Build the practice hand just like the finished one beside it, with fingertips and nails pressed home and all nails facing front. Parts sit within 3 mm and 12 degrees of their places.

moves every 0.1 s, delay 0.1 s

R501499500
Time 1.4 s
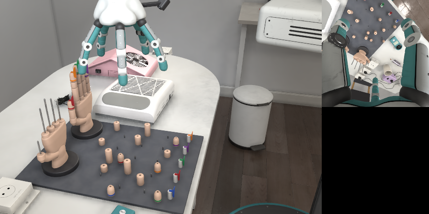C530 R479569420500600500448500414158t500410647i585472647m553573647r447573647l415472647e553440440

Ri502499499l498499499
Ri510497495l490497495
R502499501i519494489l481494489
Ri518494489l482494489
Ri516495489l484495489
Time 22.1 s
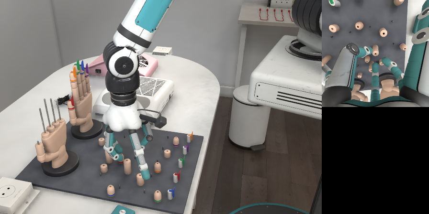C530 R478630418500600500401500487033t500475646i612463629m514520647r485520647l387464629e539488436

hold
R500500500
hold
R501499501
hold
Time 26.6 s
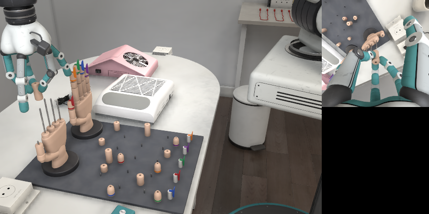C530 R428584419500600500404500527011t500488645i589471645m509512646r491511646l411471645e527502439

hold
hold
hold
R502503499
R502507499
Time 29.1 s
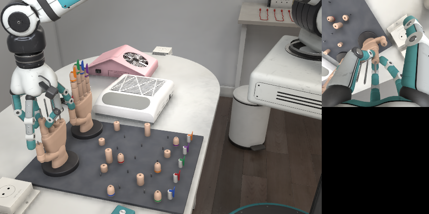C530 R428607419498600500404498527016t500485646i589471645m510513647r490513646l411471645e523509438

Rt500498499i502500499m502502499r499502499l498500499
Rt500492500i509497495m504506500r496506500l491497496
R502498500t500490501i513496492m505507500r495508500l484495491
R502498500t500493501i513496492r497505500l487496492
Ri511496492m502502501l488496491
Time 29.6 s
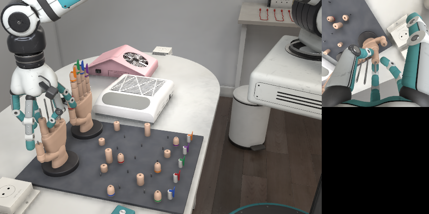C530 R428607419498600500404498527027t500478646i597469641m513518646r487517646l403468641e523509438

Ri509497494l490497492
Ri507498495
Ri505498495r500500501
Rl498499498
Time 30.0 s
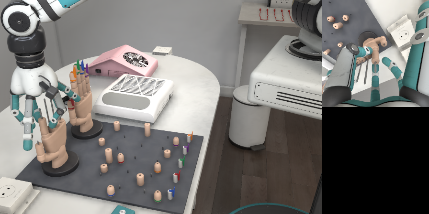C530 R428607419498600500404498527033t500476646i610464632m515520647r486520646l390464631e523509438

R502495500i503499497m500500499
R502486500i502499498
R502474501
R502462501i504499496
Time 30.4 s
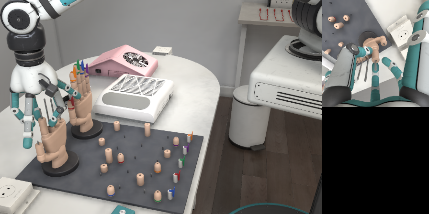C530 R428605419498600500404498527033t500476646i610464632m515520646r486520647l388463629e524507438

R505457501500497500500i504499496
R511461502500492500500
R516469504500487500500i503499498
R519477505500483499500
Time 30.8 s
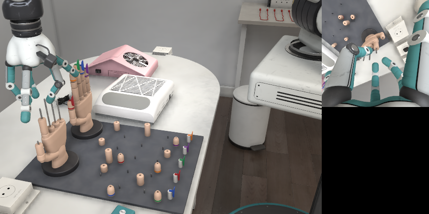C530 R430588419498600500402498521033t500476646i610464632m515520646r486520647l388463629e529500439

R520482506500482499500i503499497
R521485506501482499500
R524488506501482499500i501500499
R526491507500482499500
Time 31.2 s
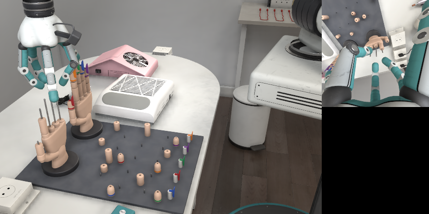C530 R438580421498600500400498495033t500476646i613463629m515520646r486520647l388463629e536490441

R526494508500482500500
R526499508500482500500
R526503508501482499500
R525506507501482499500
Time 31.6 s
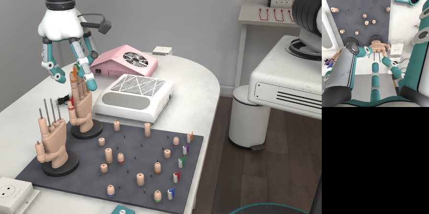C530 R449578424499600499406499467033t500476646i613464629m515520646r486520647l388463629e545482443

R523510506500482499500
R522513505500483500500
R519516505500483500500
R517518504500482500500
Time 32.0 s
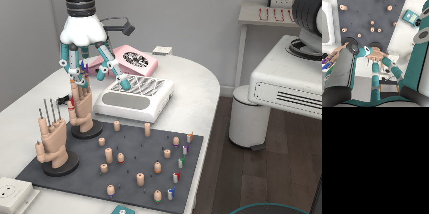C530 R459583427500600500418500443033t500476646i613464629m515520646r486520647l388463629e550477444

R515521505500482500500
R514522505500482500500
R512522504500482500500
R510523502500482500500
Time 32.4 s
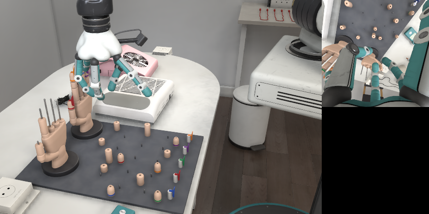C530 R465592429500600500437500422033t500476646i613464629m515520646r486520647l388463629e551477444

R509524502500482500500
R509524502500482500500
R508524502500482501500
R507525502500482500500
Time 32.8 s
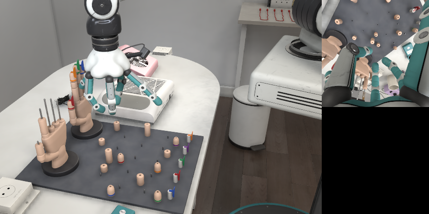C530 R469603429500600500461500408033t500476646i613464629m515520646r486520647l388463629e549479444

R505524502500483500500
R504524502500483501500
R504524501500482501500
R504523501500482500500
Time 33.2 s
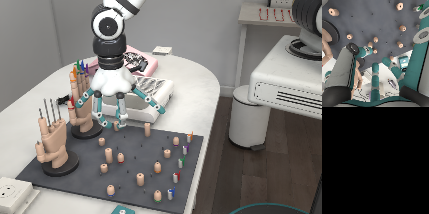C530 R471615430500600500487500401033t500476646i613464629m515520646r486520647l388463629e544482443

R503524501500483500500
R503527501500486500500
R503526500500491501500
R502520500500496501500
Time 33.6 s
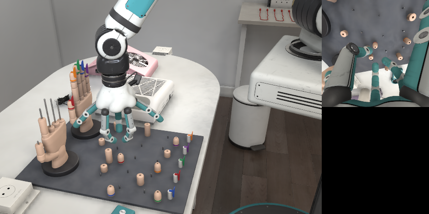C530 R472626430501600500512500401033t500476646i613464629m515520646r486520647l388463629e538487442

R502512500
hold
hold
hold
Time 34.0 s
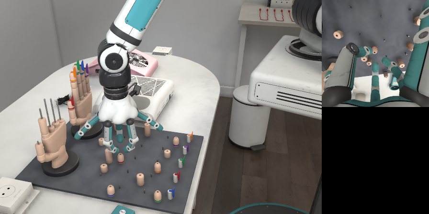C530 R472633430500600500516500401033t500476646i613464629m515520646r486520647l388463629e535491442

hold
R499506500
R498513499
R499518500
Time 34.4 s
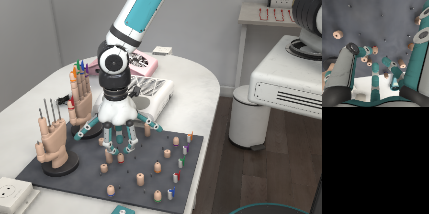C530 R471635430500600500516500401033t500476646i613464629m515520646r486520647l388463629e535491442

R500519500t500501501m499499501r501498500
R501516500t500504501m497497501r503496500
R501511500m497496500r503495500
R502505500t500506500m496495500r504495500
